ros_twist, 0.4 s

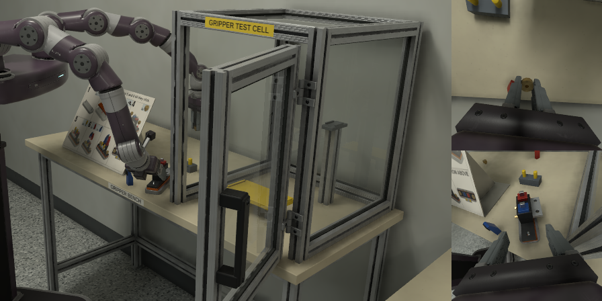R 496 -25 76, 4 79 -62, 100 -6 -1, 76. L 555 422 119, -1 1 -100, -76 66 1, 24. Base. Camera 965 -1600 711, -13 94 -32, 99 16 4

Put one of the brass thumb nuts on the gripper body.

right_twist: {linear: {x: 0.000, y: 0.000, z: -0.001}, angular: {x: 0.00, y: 0.00, z: 0.00}}
right_gripper: {position: 0.075}
left_twist: {linear: {x: 0.012, y: -0.253, z: -0.005}, angular: {x: 0.02, y: -0.01, z: 1.29}}
left_gripper: {position: 0.000}
cmd_vel: {linear: {x: 0.000, y: 0.000}, angular: {z: 0.000}}
